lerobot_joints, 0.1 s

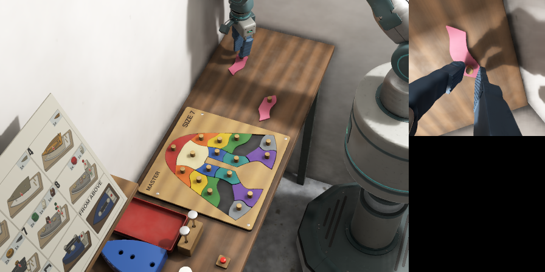R joints 12 42 103 -3 32 121, 580 -121 40, 4 -4 -100, 76 -65 6, 22. Torso joints 173. Camera 76 1197 1336, 28 -56 -78, -92 -39 -5
{"j1.pos": 11.7, "j2.pos": 42.0, "j3.pos": 103.0, "j4.pos": -3.1, "j5.pos": 32.0, "j6.pos": 121.4, "grip.pos": 25, "t1.pos": 173.1}

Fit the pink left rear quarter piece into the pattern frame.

{"j1.pos": 11.5, "j2.pos": 42.0, "j3.pos": 103.2, "j4.pos": -3.1, "j5.pos": 31.9, "j6.pos": 121.6, "grip.pos": 25, "t1.pos": 173.1}
